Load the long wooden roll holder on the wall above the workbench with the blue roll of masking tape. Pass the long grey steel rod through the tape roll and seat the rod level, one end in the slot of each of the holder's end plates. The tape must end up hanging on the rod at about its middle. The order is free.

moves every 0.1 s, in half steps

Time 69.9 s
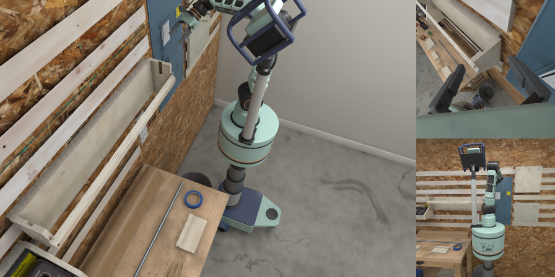C552 R464709567437562454442500581080e579667540

hold
R511508508498502501500
R524520524496508500500
R545538545493516499500
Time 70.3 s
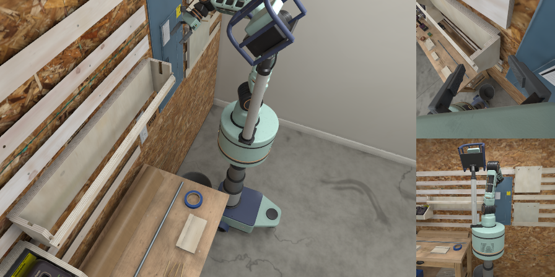C552 R466712569435562455444501583080e580667540

R564554563489522501500
R578566574487526501500
R584574580487530501500
R585576582487532501500
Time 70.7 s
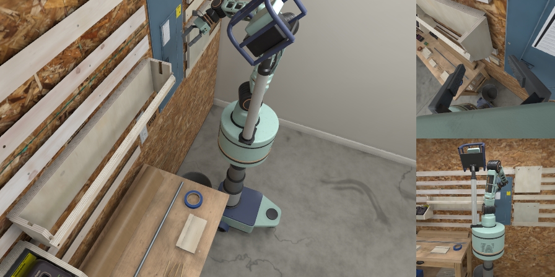C552 R479723582428558461457507590080e586668539

R587578583489534501500e530506497
R587578583489536501500
R590578584491538500500
R592576585496540500500
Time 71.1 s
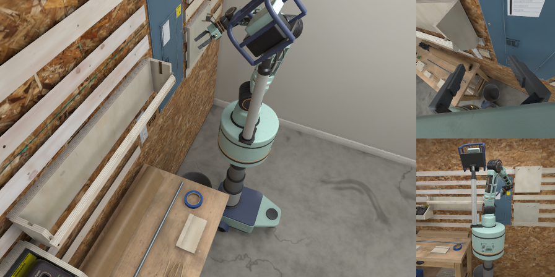C552 R493736596421555474477513596080e590669539

R594574584497542499500
R598572582498544496500e514504491
R604568582498544496500
R610564579500546496500
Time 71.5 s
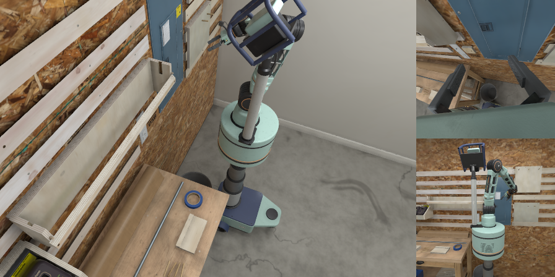C552 R510748610417556494502514599080e592669538

R614562575502546495500
R621560570503548492500
R627556564502548490500
R631552558504548489500
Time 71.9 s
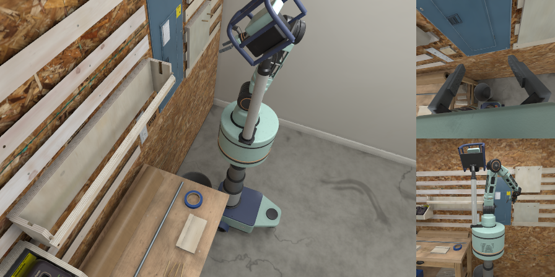C552 R530758622421559517530513595080e593670535

R635550552503546488500e511502482
R636548545503546488500
R636544540502544486500
R619536533503538488500
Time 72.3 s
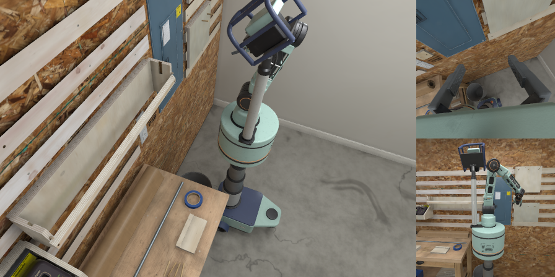C552 R553766630432563538554508584080e595670533

R593528525502530490500
R560518516501520493500
R532510507
hold
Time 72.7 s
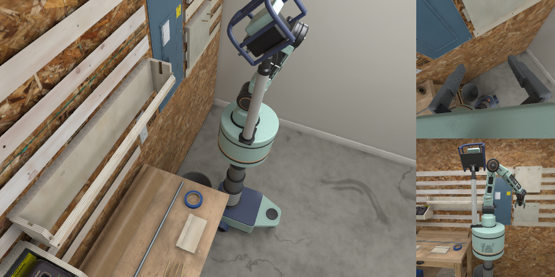C552 R563769633439565545563505577080e596670532

hold
hold
hold
R501500502499502498500
R499506503498504496500e495498503
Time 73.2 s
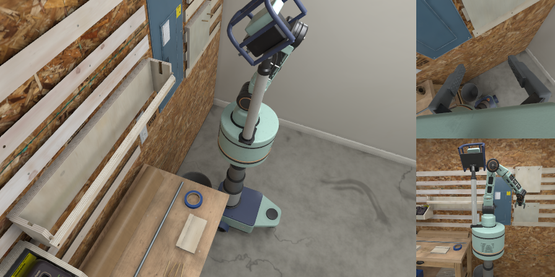C552 R563769633440566545564505577080e595670532

R499514507494508492500e488496508
R499522512490512487500e480494514
R500528515487516482500e465492521
R501532522487520477500e454490524
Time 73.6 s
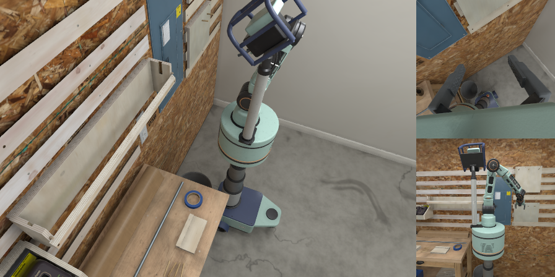C552 R563772634447572545569505573080e592669534

R501534526490526474500e442488527
R502534532493530470500e429488528
R495530537497532466500e414488529
R485522543504530461500e401490529
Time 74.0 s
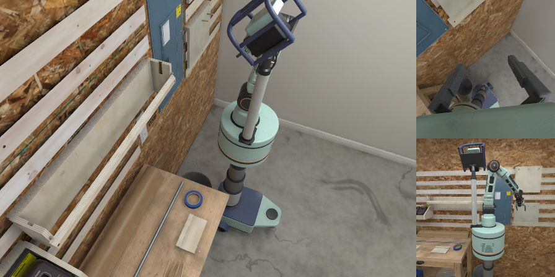C552 R563778639467581548579496561080e581667539

R463516544513520457500
R436516538518504454500
R406524526520484453500
R384536512517470450500
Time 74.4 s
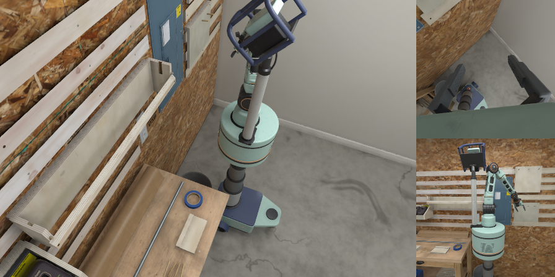C552 R554781646492582557578470555080e561667543

R375552497512460450500
R371568483510456451500
R374582471508454452500
R382592460506454455500
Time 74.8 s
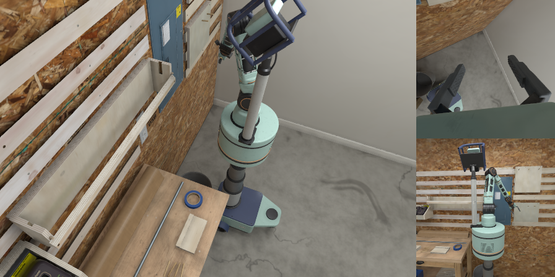C552 R533792644501579562551446567080e538671548

R390598450502454457500e380550521
R399604439502456462500e390554520
R413606432501458464500e399556520
R427606428498460468500e408556521
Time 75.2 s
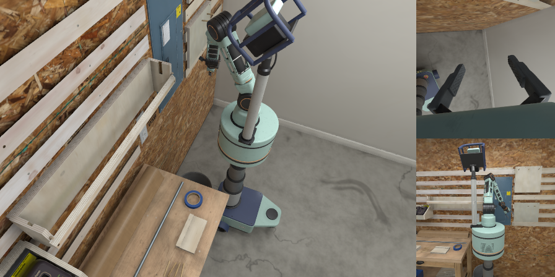C552 R515809635504577564517436575080e518680551

R438600428496462473500e419556520
R448592427495466476500e429552518
R459584431495470480500e441550514
R468572436494474483500e449544513
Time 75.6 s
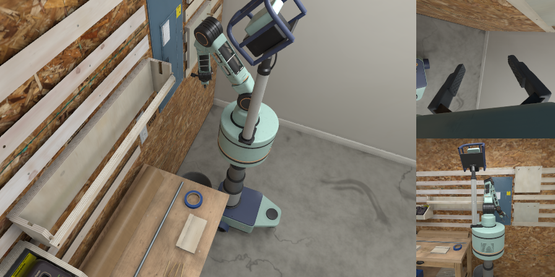C552 R505826623503577563491437577080e505690553

R476562443494478487500e459538512
R483548453495482489500e469530510
R490534465497488493500e479522507
R494520478498492496500
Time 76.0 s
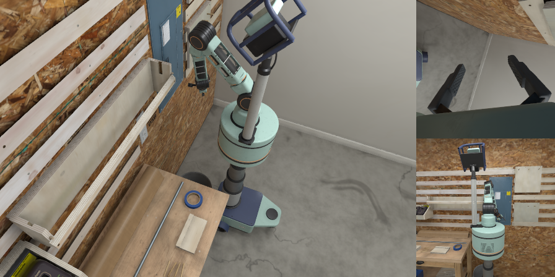C552 R502835614501579561478440577080e498696555

R498508490
hold
hold
R498500496
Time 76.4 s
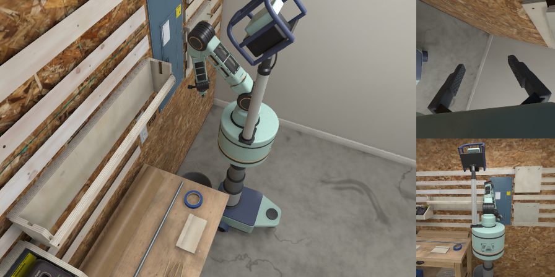C552 R502836613500579561477441577080e498696555

R484502481500496500500
R468506460498490501495
R447514430497484504500
R434518405495478504492
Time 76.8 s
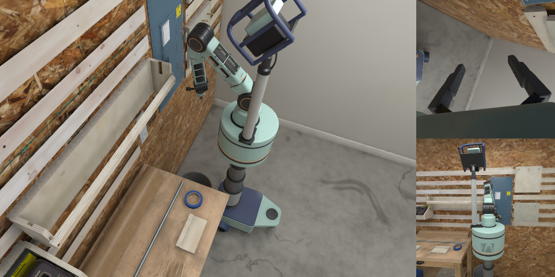C552 R497837607497580561473441576077e496697552

R427524386494474505500
R429528376492474506500
R437532370490474507500
R443532368489474505496
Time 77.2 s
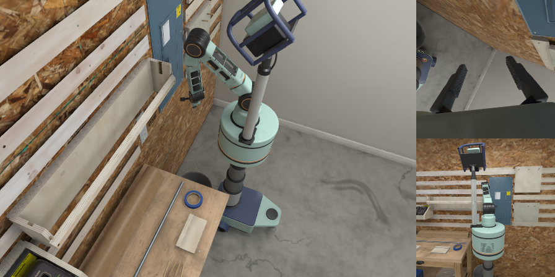C552 R485842587486582556464443574072e493699543

R450534364487474506500
R456534364486474504500
R465534359485474505500e480522448
R472532359485474505496
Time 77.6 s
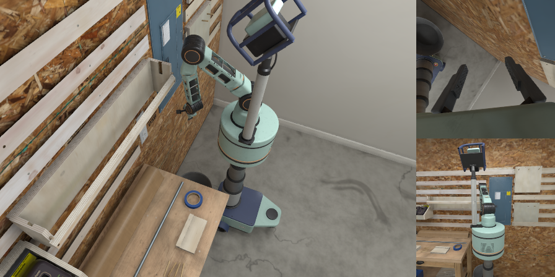C552 R478848564476585547455447572068e489702534

R482530356483474506500
R488528356482474504500
R496526354482476504500
R504524352481476502496
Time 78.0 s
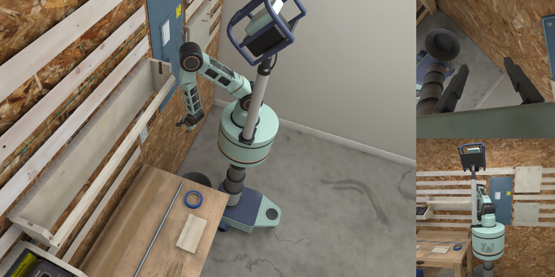C552 R475853540468588534445453569064e486706525

R508522351482476504500
R512520351482476504500
R516518354480476505500
R520514354478478504495
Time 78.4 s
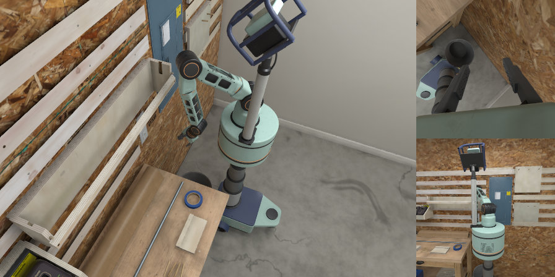C552 R477856514462590520437459566060e484710516

R525512354478480504500e496524449
R528508352477480507497e498524444
R535506353475482507500
R538506354473482508496
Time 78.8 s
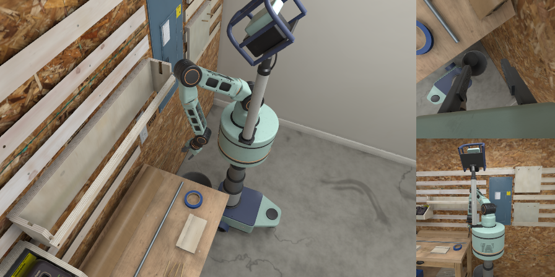C552 R482858489458591503430465563052e484714507

R539514356472484506500
R540526358470486507496
R541540362468490508500
R545550369467494509496
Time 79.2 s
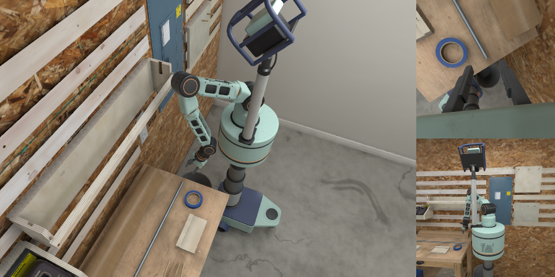C552 R488862465454588485427472562044e481724498

R545562378464500508500
R544574387463506506500e480644439
R544584400460512505500
R538590416460518508500
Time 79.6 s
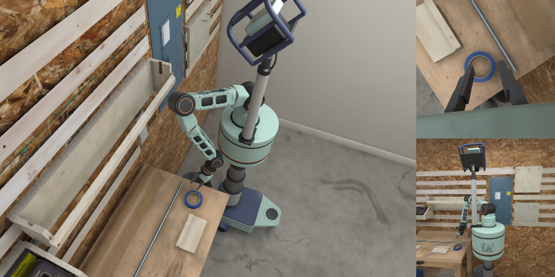C552 R496874445450581468429483568040e477747488

R532590436460522508500
R525582455464526508503
R518566472471522505503
R512548483478518504503e512586488
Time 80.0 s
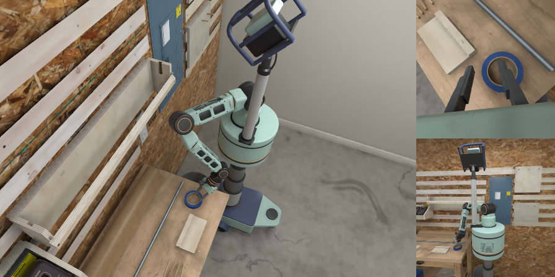C552 R501888436443571460440496580040e478774483

R507528492487510501503
R503514496494504501503
R500504500498502501495
hold
